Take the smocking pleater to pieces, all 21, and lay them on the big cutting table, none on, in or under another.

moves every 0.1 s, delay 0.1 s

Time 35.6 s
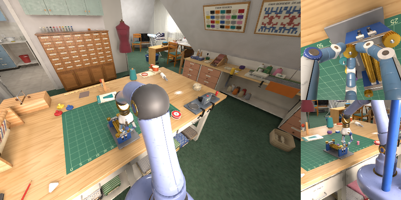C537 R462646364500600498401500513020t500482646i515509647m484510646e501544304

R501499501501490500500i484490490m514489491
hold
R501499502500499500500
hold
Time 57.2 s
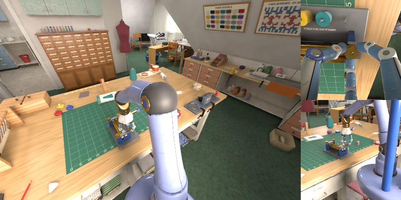C537 R465646364501600501526500403020t500483647i516509647m484510647e507544308

R501497500500489500500
hold
hold
R501498499t500510495i486492492m514494493
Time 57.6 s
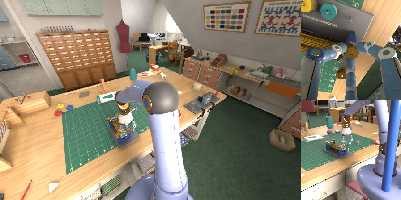C537 R465646364501600501540500408020t500483647i516509647m484509647e507544308

R502499499t500504499i495497498m505498498
Rt500499500i501500500m499500500
R501499499500501500500t500499500i501501500m499501500
R501500499500507500500t500499500i502501500m499501500
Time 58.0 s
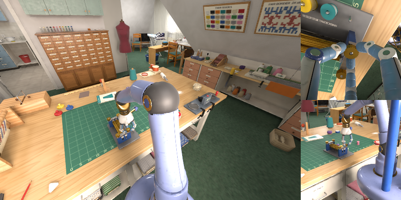C537 R465646364501600501539500408023t500481648i517510647m482510647e507544308

R501500499500516500500t500499499i502501499m499501499
R501500500500525500500t500495499i505503500m496503499
R501500500500533500500t500493499i505503500m495503500
R500500500500540500500m496502500
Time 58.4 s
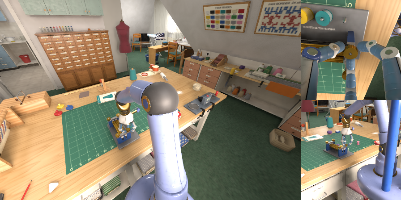C537 R465646364501600501506501400032t500476647i521512647m479512647e506544307

R500500500500546500500t500497500m498501500
R500500500500548500500
R500499500500548500500t500501500
R500500500500548500500
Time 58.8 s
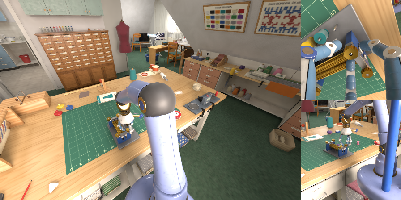C537 R464646363501600500440501420037t500473647i523513647m477513647e504544306

R500500500500549500500
R499500500500549500500
R499499500500548500500
R500499500500549500500
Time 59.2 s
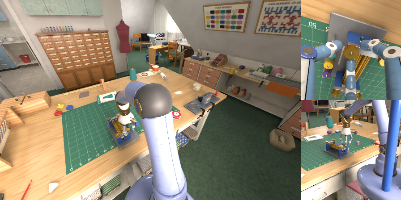C537 R463646364501600499402501479036t500474647i523513647m477513647e502543304

R500500499500549500500
R500500499500548500500
R500500500500548500500
R500499501500549500500
